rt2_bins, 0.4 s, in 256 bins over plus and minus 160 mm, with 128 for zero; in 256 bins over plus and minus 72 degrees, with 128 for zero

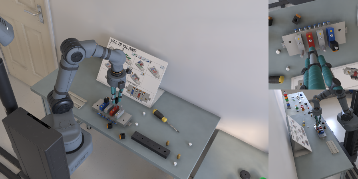R 425 -14 993, 0 0 -100, -50 87 0, 24. Base. Camera -434 -607 2087, 63 35 -69, 55 -83 7

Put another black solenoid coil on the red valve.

0 130 128 123 127 129 126 219 128 128 128
